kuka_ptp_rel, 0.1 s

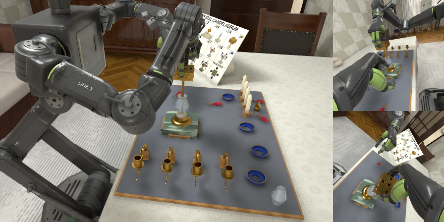R joints 75 22 -49 100 92 -91 -16, 423 -3 255, 0 1 -100, 1 100 1, 61, tips 15 9 125, 24 85 125, 6 85 126, -10 43 56, -22 42 51. L joints 68 86 -69 128 136 -45 -30, 324 173 207, -17 -50 -85, -54 77 -34, 32, tips 15 -15 124, 15 -79 126, 7 -44 74, -10 -41 66, -21 -39 60. Torso joints 353. Base. Camera 475 -827 616, -11 83 -54, 99 13 1

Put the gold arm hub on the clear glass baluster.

R: PTP_REL {A1 -0.14, A2 -0.01, A3 -0.08, A4 -0.10, A5 -0.13, A6 0.11, A7 -0.19}
R: GRIP(46.9)
L: GRIP(31.7)
